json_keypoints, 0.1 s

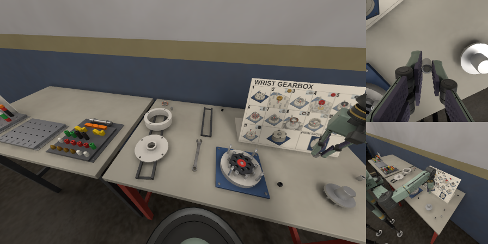R 577 -393 134, 1 -1 -100, -56 -83 1, 12. Base. Head 12 42. Camera 238 17 487, 73 15 -67, 21 -98 0
{"arm": {"points": [576.2, -391.9, 253.9, 585.9, -380.1, 133.7, 567.7, -406.8, 134.0]}, "base": [0.0, 0.0, 0.000], "head": [0.210, 0.735]}

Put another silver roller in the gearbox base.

{"arm": {"points": [577.9, -328.2, 254.9, 583.4, -319.0, 134.9, 572.8, -336.4, 134.8]}, "base": [0.1, 0.0, 0.000], "head": [0.212, 0.735]}
